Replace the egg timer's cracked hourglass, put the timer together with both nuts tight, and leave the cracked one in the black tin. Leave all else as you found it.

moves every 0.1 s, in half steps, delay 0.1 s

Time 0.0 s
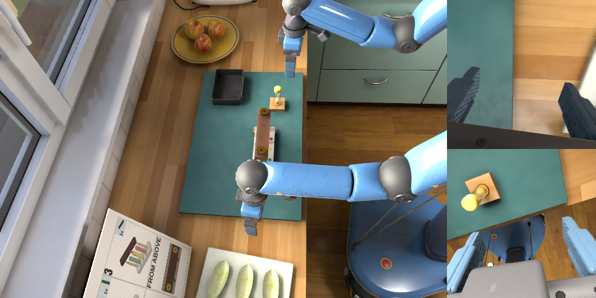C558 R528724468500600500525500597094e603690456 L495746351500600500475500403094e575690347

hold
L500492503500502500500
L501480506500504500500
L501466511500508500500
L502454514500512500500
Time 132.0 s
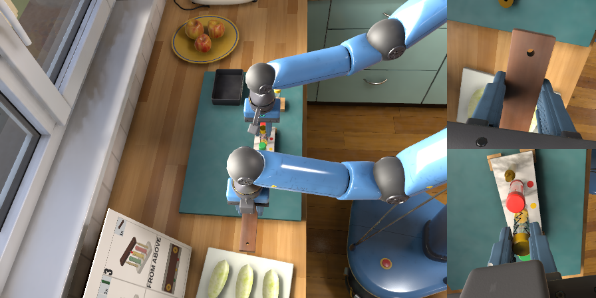C558 R502731409500600499600500490021e580669430 L492723346500600500599500489037e569686345

R502486501
R499474502
R488464506501504498500
R474460510500508500500
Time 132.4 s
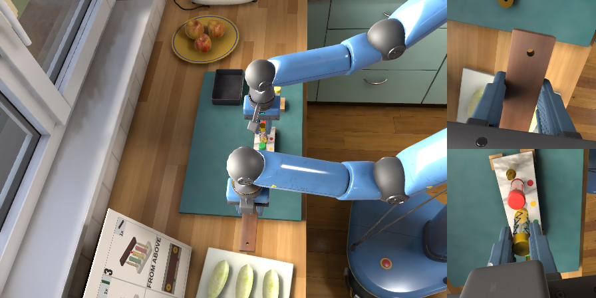C558 R502728409500600500599500490021e580669430 L492723346500600500599500489037e569686345

R464462520497512500500
R458468531492516501500
R466480540486520505500
R478492544484520505500
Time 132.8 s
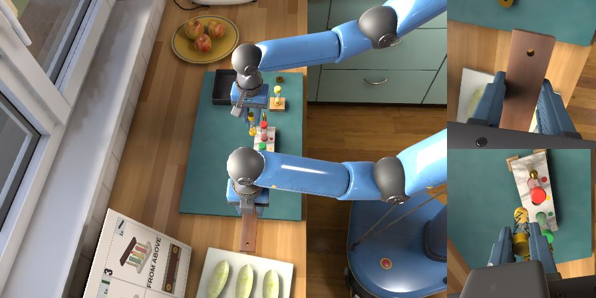C558 R495721413500600497598500481021e573660432 L492723345500600500599500489037e569686345

R488496544481520505500
R490496545479520507500
R491496544481520508500
R490496543480520510500
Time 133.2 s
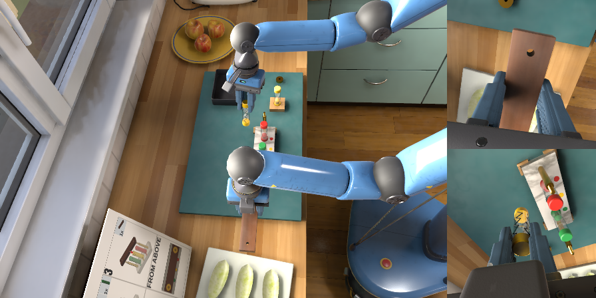C558 R490719424493598481593500464021e574663441 L492723346500600500599500489037e569686345

R488496541480518510500
R490498543481518508500
R490498545481520511500
R489498547483520512500
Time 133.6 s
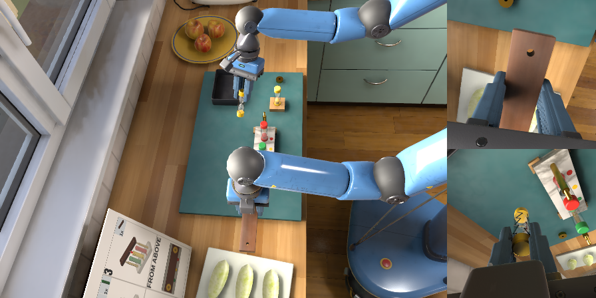C558 R488719434483593469587500451021e577668449 L492723346500600500599500490037e569686345

R489500547482518514500
R487504549480516515500
R488510551480514515500
R487510553480512515500
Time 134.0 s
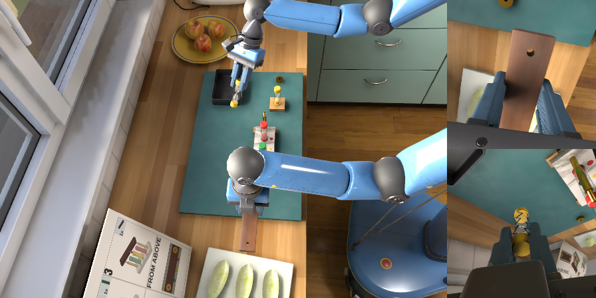C558 R485719443470587460580500441021e582673457 L492723346500600500599500489037e569686345

R489514553479512517500
R488514551481512518500
R487514553481512518500
R487514556480512520500
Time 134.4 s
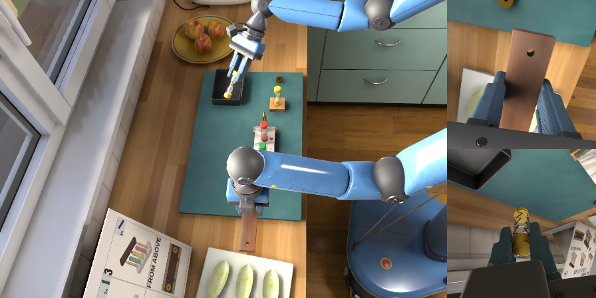C558 R481722456454574450574500433021e585676464 L492723346500600500599500489037e569686345

R488512557481510521500
R487510556482510519500
R489510550484510518500
R491510544485510516500
